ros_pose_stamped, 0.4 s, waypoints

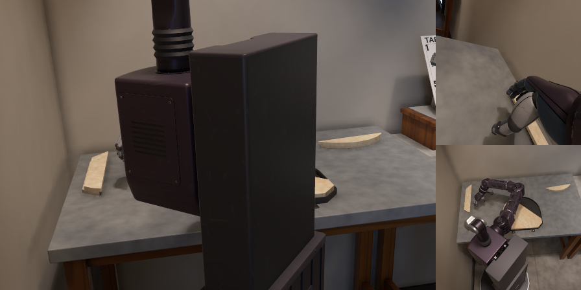R 436 -298 95, 0 0 -100, 30 95 0, 61, tips 12 3 105, 17 76 106, 3 77 106, -11 76 102, -23 78 91. Base. Camera -432 610 527, 53 -79 -32, -84 -54 -5
pose: {position: {x: 0.4360, y: -0.2975, z: 0.0949}, orientation: {x: -0.151, y: -0.989, z: -0.001, w: 0.001}}
gripper: {position: 0.0609}
thumb: {thumb_x: 0.0124, thumb_y: 0.0028, thumb_z: 0.1050}
index: {index_x: 0.0175, index_y: 0.0761, index_z: 0.1055}
middle: {middle_x: 0.0033, middle_y: 0.0765, middle_z: 0.1056}
ring: {ring_x: -0.0110, ring_y: 0.0764, ring_z: 0.1024}
little: {little_x: -0.0233, little_y: 0.0777, little_z: 0.0908}
base: {forward: 0.0000, left: 0.0000, turn_left: 0.000}

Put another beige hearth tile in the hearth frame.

pose: {position: {x: 0.5888, y: -0.3026, z: 0.0878}, orientation: {x: -0.378, y: -0.925, z: -0.022, w: 0.023}}
gripper: {position: 0.0612}
thumb: {thumb_x: 0.0122, thumb_y: 0.0031, thumb_z: 0.1050}
index: {index_x: 0.0174, index_y: 0.0763, index_z: 0.1055}
middle: {middle_x: 0.0033, middle_y: 0.0767, middle_z: 0.1056}
ring: {ring_x: -0.0109, ring_y: 0.0761, ring_z: 0.1024}
little: {little_x: -0.0232, little_y: 0.0773, little_z: 0.0908}
